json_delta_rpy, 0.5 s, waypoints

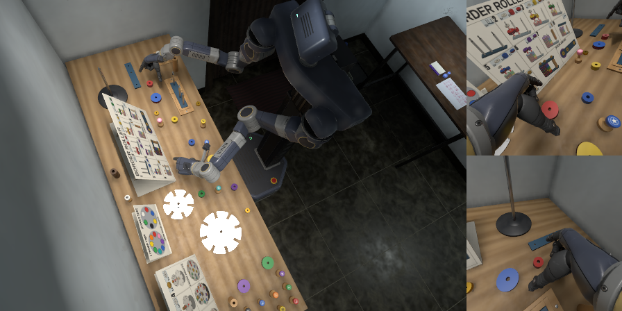R 489 -509 94, 31 26 -91, 64 -77 -1, 72, tips 15 -12 123, 16 106 124, 6 43 75, -10 40 66, -21 39 60. L 504 2 94, -22 -35 -91, -85 53 0, 72, tips 15 12 123, 15 -106 124, 6 -44 75, -10 -40 66, -21 -39 59. Base. Camera 656 430 1393, -26 -26 -93, -89 44 13

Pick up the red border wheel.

{"right": {"position": {"x": 6.9, "y": -1.3, "z": -41.1}, "rotation": {"roll": 0.5, "pitch": -1.1, "yaw": -2.3}, "thumb": {"thumb_x": -0.2, "thumb_y": 0.3, "thumb_z": 0.1}, "index": {"index_x": 0.2, "index_y": 0.1, "index_z": 0.4}, "middle": {"middle_x": 0.0, "middle_y": 0.0, "middle_z": -0.1}, "ring": {"ring_x": 0.0, "ring_y": 0.3, "ring_z": -0.1}, "little": {"little_x": -0.4, "little_y": 0.2, "little_z": 0.2}}, "left": {"position": {"x": 0.5, "y": 2.3, "z": -43.7}, "rotation": {"roll": -0.3, "pitch": -0.1, "yaw": -0.6}, "thumb": {"thumb_x": -0.1, "thumb_y": -0.3, "thumb_z": 0.1}, "index": {"index_x": 0.2, "index_y": -0.1, "index_z": 0.4}, "middle": {"middle_x": 0.0, "middle_y": 0.0, "middle_z": -0.1}, "ring": {"ring_x": -0.1, "ring_y": -0.1, "ring_z": -0.3}, "little": {"little_x": 0.3, "little_y": 0.0, "little_z": 0.0}}}
